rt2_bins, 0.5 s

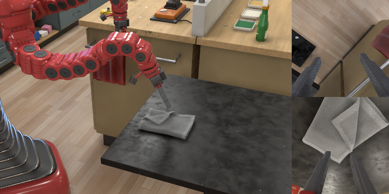R 604 -614 849, 36 -18 -91, 20 97 -11, 39. L 592 -106 891, 0 0 -100, 0 100 0, 80. Camera -2 -1878 1702, 33 80 -51, 93 -38 0

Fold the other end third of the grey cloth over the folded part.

0 118 113 116 141 124 157 141 128 127 128 128 128 128 0
